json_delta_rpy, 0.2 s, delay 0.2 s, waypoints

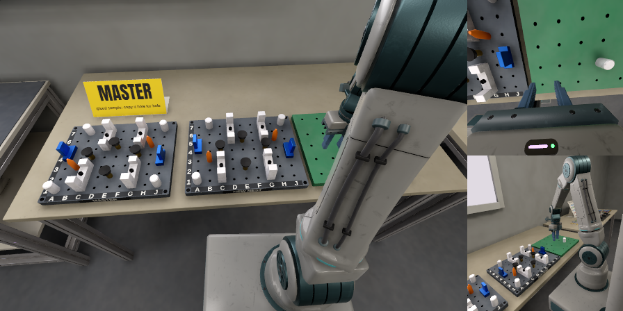R 408 -162 124, 1 1 -100, 5 -100 -1, 37. Base. Head -1 54. Camera -4 149 647, 58 -1 -81, -1 -100 0

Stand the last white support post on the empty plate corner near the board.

{"arm": {"position": {"x": 17.6, "y": -114.5, "z": -2.1}, "rotation": {"roll": -0.2, "pitch": 0.0, "yaw": 0.4}}, "base": {"forward": -0.1, "left": 0.1, "turn_left": 0.0}, "head": {"pan": -0.1, "tilt": -0.1}}
